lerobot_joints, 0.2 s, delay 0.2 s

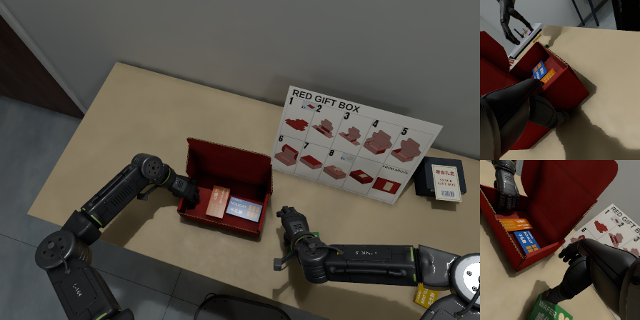R joints 110 35 -124 135 37 -56 103, 420 -37 116, 4 12 -99, 93 36 8, 66, tips 13 0 104, 17 79 105, 3 79 105, -10 79 102, -23 80 90. L joints 53 59 -65 86 109 -72 -80, 473 271 14, -1 0 -100, 10 99 0, 3, tips 13 -32 104, 18 -48 104, 3 -48 103, -11 -48 103, -23 -48 92. Torso joints 664. Base. Camera 220 43 1027, 38 8 -92, 21 -98 0
{"right_j1.pos": 109.9, "right_j2.pos": 34.6, "right_j3.pos": -124.4, "right_j4.pos": 135.3, "right_j5.pos": 36.8, "right_j6.pos": -56.4, "right_j7.pos": 103.3, "right_grip.pos": 82, "right_thumb_x.pos": 12.7, "right_thumb_y.pos": -0.1, "right_thumb_z.pos": 104.3, "right_index_x.pos": 17.4, "right_index_y.pos": 78.7, "right_index_z.pos": 105.2, "right_middle_x.pos": 3.2, "right_middle_y.pos": 78.6, "right_middle_z.pos": 105.3, "right_ring_x.pos": -10.1, "right_ring_y.pos": 78.7, "right_ring_z.pos": 101.7, "right_little_x.pos": -22.9, "right_little_y.pos": 79.6, "right_little_z.pos": 90.0, "left_j1.pos": 52.9, "left_j2.pos": 58.9, "left_j3.pos": -64.8, "left_j4.pos": 86.4, "left_j5.pos": 108.8, "left_j6.pos": -72.1, "left_j7.pos": -79.9, "left_grip.pos": 4, "left_thumb_x.pos": 13.0, "left_thumb_y.pos": -32.0, "left_thumb_z.pos": 103.8, "left_index_x.pos": 17.9, "left_index_y.pos": -48.1, "left_index_z.pos": 103.7, "left_middle_x.pos": 3.2, "left_middle_y.pos": -47.9, "left_middle_z.pos": 103.5, "left_ring_x.pos": -10.6, "left_ring_y.pos": -48.0, "left_ring_z.pos": 103.1, "left_little_x.pos": -22.7, "left_little_y.pos": -47.5, "left_little_z.pos": 92.0, "t1.pos": 663.7, "forward.pos": 0.0, "left.pos": 0.0, "turn_left.pos": 0.0}

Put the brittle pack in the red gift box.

{"right_j1.pos": 110.9, "right_j2.pos": 58.0, "right_j3.pos": -129.4, "right_j4.pos": 131.0, "right_j5.pos": 45.5, "right_j6.pos": -36.3, "right_j7.pos": 60.0, "right_grip.pos": 82, "right_thumb_x.pos": 12.7, "right_thumb_y.pos": -0.1, "right_thumb_z.pos": 104.4, "right_index_x.pos": 17.4, "right_index_y.pos": 78.9, "right_index_z.pos": 105.2, "right_middle_x.pos": 3.2, "right_middle_y.pos": 78.8, "right_middle_z.pos": 105.3, "right_ring_x.pos": -10.0, "right_ring_y.pos": 78.8, "right_ring_z.pos": 101.7, "right_little_x.pos": -22.9, "right_little_y.pos": 79.1, "right_little_z.pos": 89.7, "left_j1.pos": 52.7, "left_j2.pos": 58.8, "left_j3.pos": -64.9, "left_j4.pos": 86.3, "left_j5.pos": 108.8, "left_j6.pos": -72.0, "left_j7.pos": -80.0, "left_grip.pos": 0, "left_thumb_x.pos": 16.5, "left_thumb_y.pos": -60.8, "left_thumb_z.pos": 87.9, "left_index_x.pos": 16.4, "left_index_y.pos": -29.0, "left_index_z.pos": 93.8, "left_middle_x.pos": 3.9, "left_middle_y.pos": -40.5, "left_middle_z.pos": 99.9, "left_ring_x.pos": -10.3, "left_ring_y.pos": -46.6, "left_ring_z.pos": 102.7, "left_little_x.pos": -22.7, "left_little_y.pos": -47.4, "left_little_z.pos": 92.0, "t1.pos": 665.4, "forward.pos": 0.0, "left.pos": 0.0, "turn_left.pos": 0.0}
